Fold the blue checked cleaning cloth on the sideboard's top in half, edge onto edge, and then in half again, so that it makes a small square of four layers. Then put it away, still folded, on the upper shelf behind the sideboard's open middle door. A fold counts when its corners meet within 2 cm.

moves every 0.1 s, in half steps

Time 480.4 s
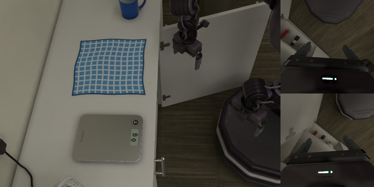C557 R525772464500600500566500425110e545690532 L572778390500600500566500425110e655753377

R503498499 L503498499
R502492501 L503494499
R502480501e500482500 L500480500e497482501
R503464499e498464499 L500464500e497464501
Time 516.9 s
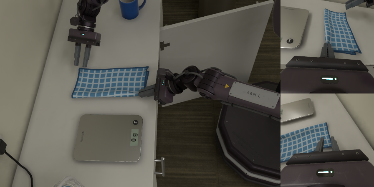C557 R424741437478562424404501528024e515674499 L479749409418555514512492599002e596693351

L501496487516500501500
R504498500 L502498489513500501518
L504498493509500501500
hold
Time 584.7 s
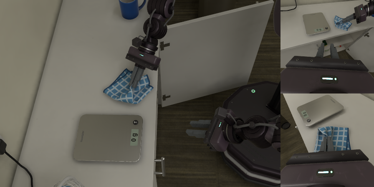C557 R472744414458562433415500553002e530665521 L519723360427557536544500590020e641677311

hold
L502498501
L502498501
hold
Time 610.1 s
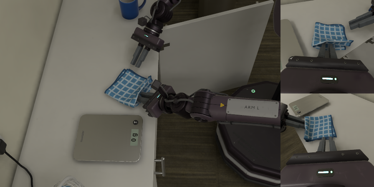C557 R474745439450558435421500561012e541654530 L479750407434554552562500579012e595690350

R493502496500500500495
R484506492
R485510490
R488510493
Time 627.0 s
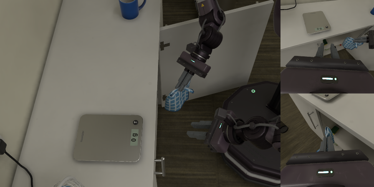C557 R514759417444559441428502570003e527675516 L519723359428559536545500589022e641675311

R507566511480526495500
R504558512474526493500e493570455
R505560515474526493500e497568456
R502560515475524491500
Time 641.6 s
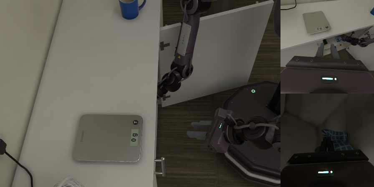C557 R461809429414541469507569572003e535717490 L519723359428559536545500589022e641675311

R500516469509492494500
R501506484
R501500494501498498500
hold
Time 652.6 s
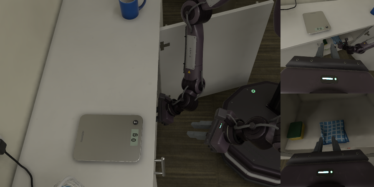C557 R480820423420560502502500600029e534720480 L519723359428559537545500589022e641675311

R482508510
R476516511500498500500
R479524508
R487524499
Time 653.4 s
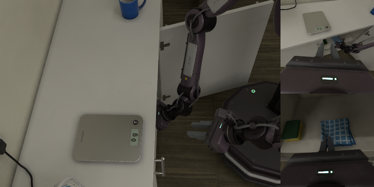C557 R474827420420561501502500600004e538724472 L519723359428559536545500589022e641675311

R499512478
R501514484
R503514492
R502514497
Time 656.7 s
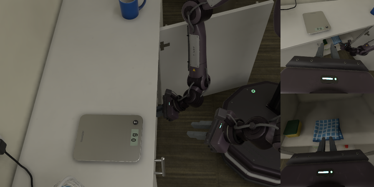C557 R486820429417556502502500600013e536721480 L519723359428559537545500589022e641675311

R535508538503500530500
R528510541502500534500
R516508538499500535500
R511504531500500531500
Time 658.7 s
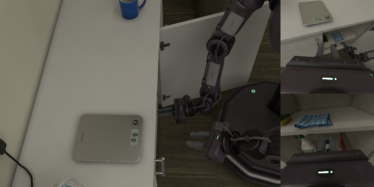C557 R492842440403524503503500600013e558750466 L519742359428559537545500589022e641692311

R502536501e497540501 L503538499e498540499
R502538501e498540499 L502536501e500540500
R500538500e499540497 L502538501e497542501
R500536500e497538501 L502536501e497540501
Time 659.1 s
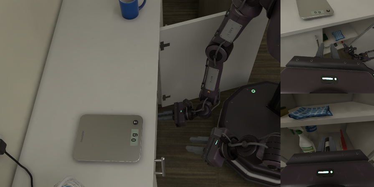C557 R492851440403524503503500600013e558759466 L519751359428559537545500589022e641701311

R500526500e486536508 L502528501e498534499
R500512500e486522508 L502512501e498520499
Re493506503
hold
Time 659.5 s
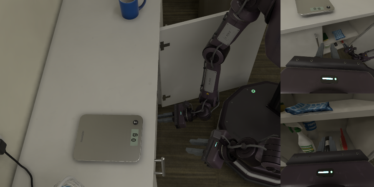C557 R492853440403524503503500600013e556764467 L519753359428559537545500589022e641705311

hold
hold
hold
R502494501 L502494501
R502482501e501484498 L502482501e497486501
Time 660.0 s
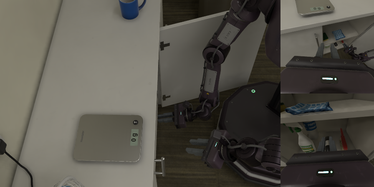C557 R492853440403524503503500600013e555763468 L519753359428559537545500589022e641705311

R500468500e505468496 L500466500e497468501
R500454500e501458498 L502456501e497458501
R502446501e490454505 L502448501e498454499
R502448501e490454505 L503448499e498456499
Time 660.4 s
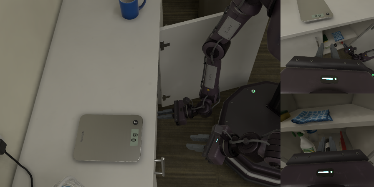C557 R492844440403524503503500600013e555755468 L519744359428559537545500589022e641696311

R500454500e498458499 L502456501e497460501
R500456500e501458498 L502458501e497460501
R502458501e502460497 L502458501e497458501
R502458501e502460497 L502458501e497460501
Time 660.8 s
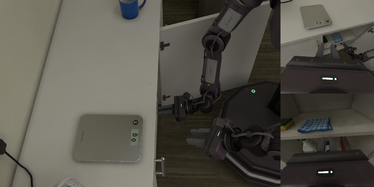C557 R492834440403524503503500600013e554745468 L519734359428559537545500589022e641687311

R502456501e501460498 L502458501e497460501
R500456500e500460500 L502458501e497458501
R500460500e502462497 L502460501e497460501
R502470501e512464491 L502470501e499466502
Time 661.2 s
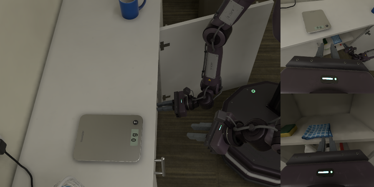C557 R492825440403524503503500600013e554736468 L519725359428559537545500589022e641678311

R502484501e515478491 L503484499e499480502
Re508494495
hold
hold
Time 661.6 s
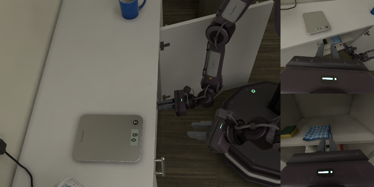C557 R492823440403524503503500600013e556734467 L519723359428559537545500589022e641675311

hold
R494500506500500493500 L502498501
R486502510499500483500
R480504513500500474500
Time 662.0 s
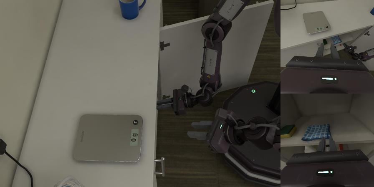C557 R491824441405530503503500600013e551731471 L519723359428559537545500589022e641675311

R479504515500500469500
R476504516501500468500
R477504514500500467500
R477502514500498467500 L502498501
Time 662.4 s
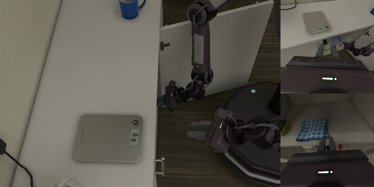C557 R486825445415552503503499600013e539722485 L519723359428559537545500589022e641675311

R479502515500498467500
R479502515500500467500
R480504513498500468500
R483508513499500476500
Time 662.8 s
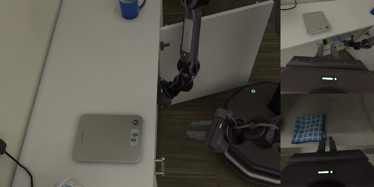C557 R481826448429571502502499600013e534714495 L519723359428559537545500589022e641675311

R486514510501500484500
R488518504501500491500
R490518501
R496510500
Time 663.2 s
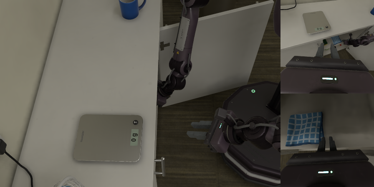C557 R477830449435576502502499600013e534714495 L519723359428559536545500589022e641675311

hold
hold
hold
R500504500
R498510499501500498500
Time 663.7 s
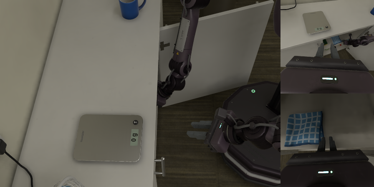C557 R477831449435576503502498600013e534715494 L519723359428559537545500589022e641675311

R499510497
R501506498
R503504499
R503504499
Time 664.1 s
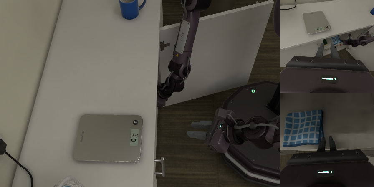C557 R477833449436577503502498600013e535716492 L519723359428559536545500589022e641675311

hold
hold
R503508499
R502510497
R504510493
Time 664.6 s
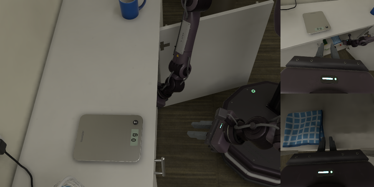C557 R477833448435576503502498600012e535716492 L520723359428559537545500589022e641675311

R505510492
R506510490
R506510490
R507510493
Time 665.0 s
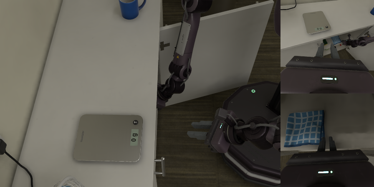C557 R477833447435576503503498600012e535717491 L519723359428559537545500589022e641675311

hold
R507506497
R507502497
R506494499
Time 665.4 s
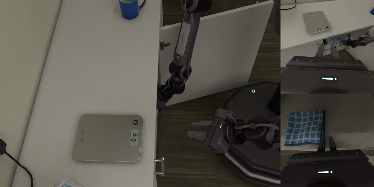C557 R477833446435576503502498600013e535717491 L519723359428559537545500589022e641676311

R506484501
R509472508
R516464512
R521466515
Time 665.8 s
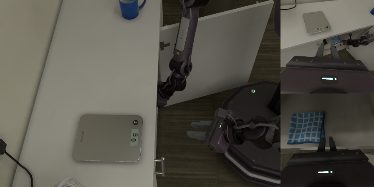C557 R479828447436577503502498600013e534713496 L519723359428559537545500589022e641675311

R521470515
R518478513
R513488510
R507494504
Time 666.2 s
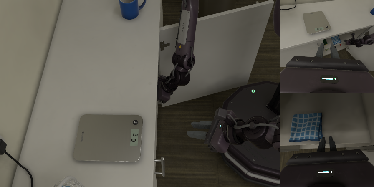C557 R483823450436577503502498600013e533709501 L519723359428559536545500589022e641675311

hold
hold
hold
R494506487494500501503
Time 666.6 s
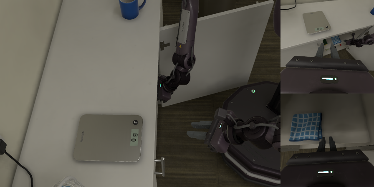C557 R483823450436577502502499600013e533709501 L519723359428559537545500589022e641675311

R486512473487500502500
R483516463483500501500
R482518465483500501500
R486518473487500502500
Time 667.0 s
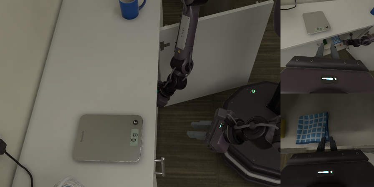C557 R479828443435576494502510599016e534713497 L519723359428559536545500589022e641675311

R491516485
R494516494497500501500
R498516499
R500514500
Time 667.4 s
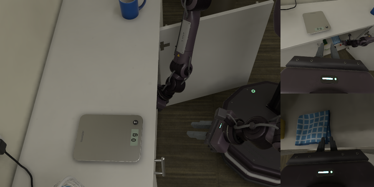C557 R477832441435576492502512599016e535716493 L519723359428559536545500589022e641675311

R500510500
R500506500500500500497
R503504499500500500492
R503504499500500500492
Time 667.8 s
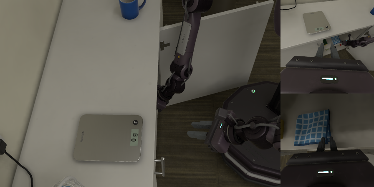C557 R477833441435575492502512599011e536717492 L519723359428559536545500589022e641675311

R502504501500500500497
R503502502501500498508
hold
hold
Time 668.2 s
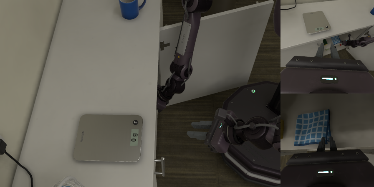C557 R477833441435576493503512599015e536717492 L519723359428559537545500589022e641675311

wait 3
R503506502498498499496
R503508502499498497493
R505508503
hold
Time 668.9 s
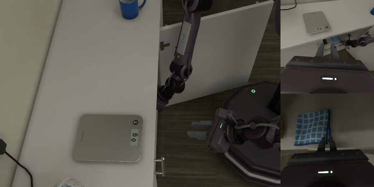C557 R477833442435576492502512599007e536717492 L519723359428559536545500589022e641675311

hold
hold
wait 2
R506504501501498498504
R506502501
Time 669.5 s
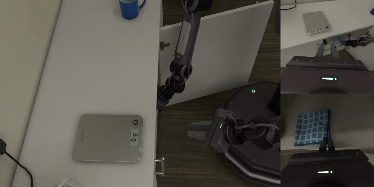C557 R477833442435576492502512599006e536717492 L519723359428559537545500589022e641675311

R504500500
R504496500
R503490502
R506480501
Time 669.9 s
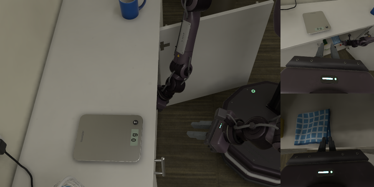C557 R478832442436576492501512599010e535716493 L519723359428559537545500589022e641675311

R514472500502500501507
R528470501507502507500
R540472504515502514503
R540478504517500515500
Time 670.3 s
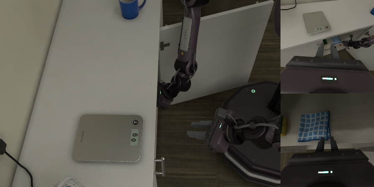C557 R483826442432573497502506600020e535714496 L519723359428559536545500589022e641675311

R533486504514500511500
R518492502
hold
hold
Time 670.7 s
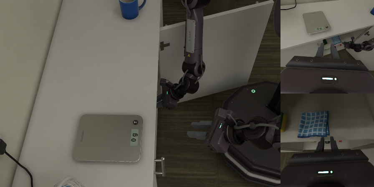C557 R487824442429570501501500600020e535715495 L519723359428559536545500589022e641675311

hold
R512488496501500503507
R524478491500500504519
R538466488500498507500
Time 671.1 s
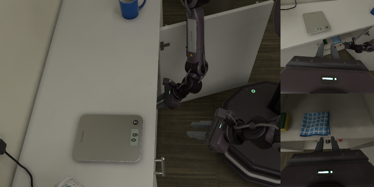C557 R490821441427569501501500600032e535714495 L519723359428559537545500589022e641675311

R547458485500496507528
R554454482500496507500
R555452480501498510512e483496478
R554452482501498510500
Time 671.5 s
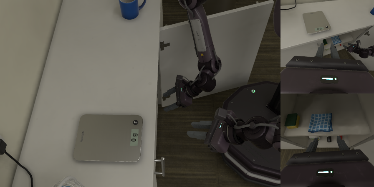C557 R502811437423564499499500600064e532713494 L519723359428559536545500589022e641675311

R550456484499498509506
R540466489500498507500
R527476491
R513486494
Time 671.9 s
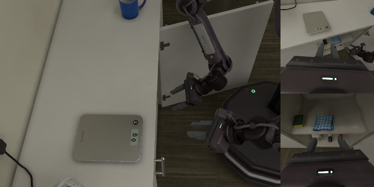C557 R509805435421562498497500600070e530713487 L519723359428559537545500589022e641675311

hold
hold
hold
hold
